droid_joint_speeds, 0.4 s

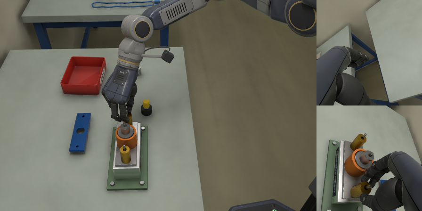R joints 62 82 -98 84 105 -50 -40, 526 -247 119, 0 0 -100, 59 81 0, 15, tips 13 30 124, 25 61 126, 7 60 125, -10 43 55, -22 42 51. L joints 69 61 -48 123 59 -107 26, 413 301 277, 0 0 -100, -100 0 0, 96, tips 15 12 123, 21 -106 124, 4 -106 125, -13 -107 122, -28 -104 102. Torso joints 613. Base. Camera 540 359 760, -12 -69 -71, -98 18 -1

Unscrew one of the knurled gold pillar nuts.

[-0.68, -0.12, 0.39, -1.11, 0.42, -1.45, -2.16, 1.00, 0.000, 0.000, 0.000, 0.000, 0.000, 0.000, 0.000, 0.000, 0.000, 0.000, 0.000, 0.000, 0.000, 0.000, 0.000, 0.00, 0.00, 0.00, 0.00, 0.00, 0.00, 0.00, 0.00, 0.000, 0.000, 0.000, 0.000, 0.000, 0.000, 0.000, 0.000, 0.000, 0.000, 0.000, 0.000, 0.000, 0.000, 0.000, 0.000, 0.000, 0.000, 0.000]
